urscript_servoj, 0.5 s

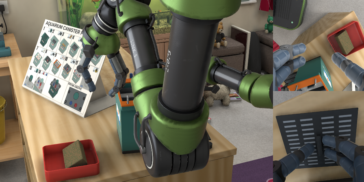R joints 24 -15 106 -21 -56 -146, 383 -391 39, 0 0 -100, -62 78 0, 13, tips 0 -15 144, 12 14 145, -12 16 146. L joints -40 9 125 -32 -104 -144, 432 -1 291, 0 0 -100, 98 21 0, 40, tips 0 30 146, 12 -28 146, -12 -28 147. Torso joints 767. Base. Camera -134 695 672, 51 -76 -40, -83 -55 -2
servoj([0.4170, -0.2632, 1.8425, -0.3712, -0.9698, -2.5405]) # right
rq_move(228) # right
set_thumb([0.000, -0.015, 0.144]) # right
set_index([0.012, 0.014, 0.145]) # right
set_middle([-0.012, 0.016, 0.146]) # right
servoj([-0.7005, 0.1503, 2.1858, -0.5585, -1.8177, -2.5122]) # left
rq_move(174) # left
set_thumb([0.000, 0.030, 0.146]) # left
set_index([0.012, -0.028, 0.146]) # left
set_middle([-0.012, -0.028, 0.147]) # left
set_torso([0.767])
set_base([0.000, 0.000, 0.0000])

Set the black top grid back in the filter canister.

servoj([0.3896, -0.2525, 1.7723, -0.4041, -0.9233, -2.4811]) # right
rq_move(218) # right
set_thumb([0.000, -0.018, 0.145]) # right
set_index([0.012, 0.017, 0.146]) # right
set_middle([-0.012, 0.017, 0.147]) # right
servoj([-0.7003, 0.1510, 2.1848, -0.5583, -1.8176, -2.5122]) # left
rq_move(173) # left
set_base([0.000, 0.000, 0.0001])
